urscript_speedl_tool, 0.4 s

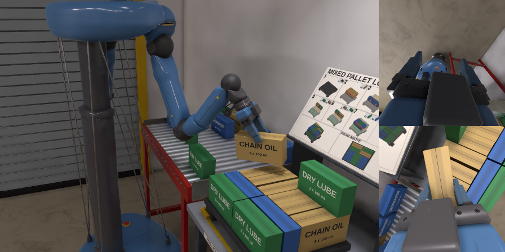R 268 445 1119, 51 83 -24, -52 8 -85, 55. L -612 631 2132, 0 100 0, 91 0 42, 94. Base. Camera 687, 0 34 94, 100 -1 0

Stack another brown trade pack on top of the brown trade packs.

speedl(in_tool([0.086, -0.001, 0.054, -0.47, -0.08, 0.57]), a=5) # right
rq_move(133) # right
speedl(in_tool([0.000, 0.000, 0.000, 0.00, 0.00, 0.00]), a=5) # left
rq_move(0) # left
set_base([0.000, 0.000, 0.000])
